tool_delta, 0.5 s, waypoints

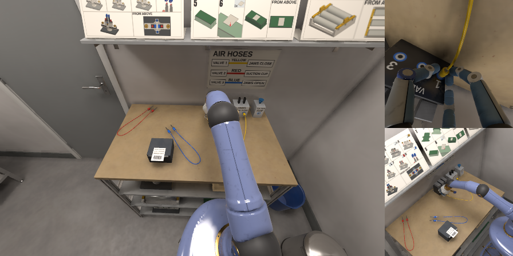R 111 649 742, 2 87 49, -100 0 4, 14, tips 0 -29 145, 9 4 147, -6 4 146. Base. Camera 695, 0 73 68, 100 0 0

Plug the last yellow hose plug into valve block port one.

R499502491499500499513t500500500i498500499m480504507 B500500500
